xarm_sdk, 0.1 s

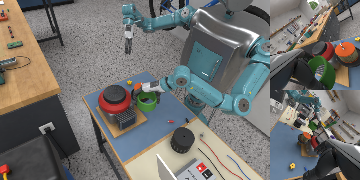R 454 -323 255, 6 8 -99, 62 78 10, 76, tips 15 1 125, 21 93 126, 4 93 126. L 594 42 220, 8 -8 -99, -73 68 -11, 96, tips 15 10 123, 21 -105 124, 4 -96 125. Base. Camera 965 438 846, -42 -55 -72, -82 57 4
right.set_servo_cartesian([454.0, -322.6, 254.5, 174.1, 0.1, 141.5])
right.set_gripper_position(677)
right.move_thumb(14.9, 1.2, 124.6)
right.move_index(20.6, 92.5, 125.5)
right.move_middle(4.0, 92.9, 125.8)
left.set_servo_cartesian([593.8, 41.9, 219.6, -173.7, 0.0, -133.1])
left.set_gripper_position(846)
left.move_thumb(15.4, 10.2, 122.9)
left.move_index(21.5, -105.1, 124.4)
left.move_middle(3.9, -95.6, 125.2)
base.move(0.0, 0.0, 0.0)

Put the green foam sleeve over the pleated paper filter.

right.set_servo_cartesian([454.0, -322.7, 254.6, 174.0, 0.1, 141.6])
right.set_gripper_position(675)
right.move_thumb(15.0, 1.0, 124.6)
right.move_index(20.7, 92.3, 125.6)
right.move_middle(4.0, 92.8, 125.8)
left.set_servo_cartesian([568.1, -5.0, 241.1, -174.2, -0.1, -137.2])
left.set_gripper_position(715)
left.move_thumb(15.3, -1.8, 125.1)
left.move_index(20.9, -94.4, 127.2)
left.move_middle(4.1, -89.7, 125.1)
base.move(0.0, 0.1, 0.0)
